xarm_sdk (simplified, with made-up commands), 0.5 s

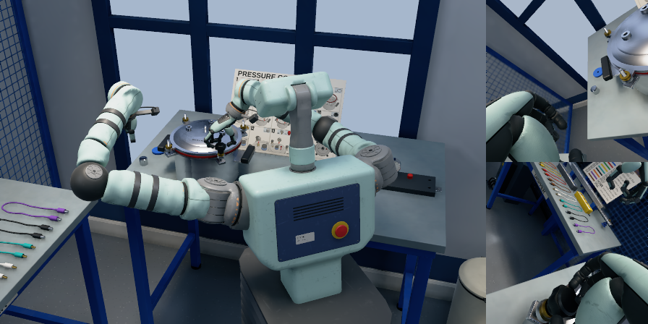R 460 105 1033, 0 -1 -100, 15 99 -1, 24, tips 13 14 91, 13 65 92, 5 36 62. L 464 377 1116, 0 0 -100, -100 0 0, 18, tips 14 -18 91, 14 -60 92, 5 -37 63. Base. Camera -1033 530 1924, 81 -27 -52, -32 -95 -1
right.set_servo_cartesian([459.6, 104.5, 1032.8, -179.3, -0.1, 171.5])
right.set_gripper_position(251)
right.move_thumb(13.5, 14.1, 91.0)
right.move_index(13.2, 64.8, 92.0)
right.move_middle(5.0, 36.3, 62.0)
left.set_servo_cartesian([463.8, 377.2, 1116.4, -179.8, 0.0, -90.0])
left.set_gripper_position(185)
left.move_thumb(13.9, -18.3, 90.6)
left.move_index(13.8, -60.0, 92.0)
left.move_middle(4.8, -36.7, 62.7)
base.move(0.0, 0.0, 0.0)

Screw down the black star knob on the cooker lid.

right.set_servo_cartesian([458.7, 106.2, 1032.4, -179.7, -0.1, 227.8])
right.set_gripper_position(182)
right.move_thumb(14.2, 15.8, 91.0)
right.move_index(14.4, 57.1, 92.0)
right.move_middle(5.0, 36.3, 62.1)
left.set_servo_cartesian([464.4, 377.8, 1115.8, -179.9, 0.0, -90.0])
left.move_thumb(13.1, -18.0, 90.6)
left.move_index(13.6, -59.9, 92.0)
left.move_middle(4.8, -36.5, 62.3)
base.move(0.1, -0.2, 0.0)
